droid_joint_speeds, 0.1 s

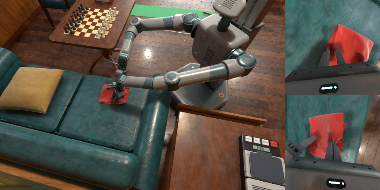R joints 71 51 -80 99 -116 61 99, 720 -279 486, 44 19 -88, -63 -63 -45, 2. L joints 82 -19 -102 28 82 -58 49, 812 -187 473, 38 -14 -91, -8 -99 11, 24. Torso joints 320. Camera 885 471 1604, -22 -44 -87, -85 52 -5

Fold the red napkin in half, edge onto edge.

[0.00, 0.00, 0.00, 0.00, 0.00, 0.00, 0.00, 1.00, -0.01, 0.00, 0.00, -0.01, 0.00, 0.00, -0.01, 0.81, 0.000]
